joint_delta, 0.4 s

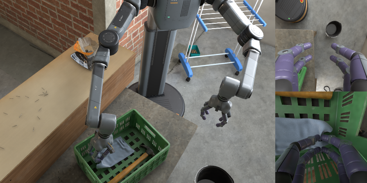R joints 70 43 -87 30 -101 62 -127, 756 -579 72, 12 -24 -96, 46 -85 27, 0, tips 22 -11 175, 22 8 174, -22 9 174, -22 -10 174. L joints 72 23 -74 61 -108 90 81, 712 62 200, 0 0 -100, 70 71 0, 59, tips 22 40 176, 22 -39 176, -22 -39 176, -22 39 176. Torso joints 761. Camera 1405 -593 1354, -62 19 -76, 22 97 7

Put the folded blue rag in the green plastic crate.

R470450511415513462465500t500511495i500487494m500487494r500514494 L500500500500500500500501i500500500m500500500r500500500
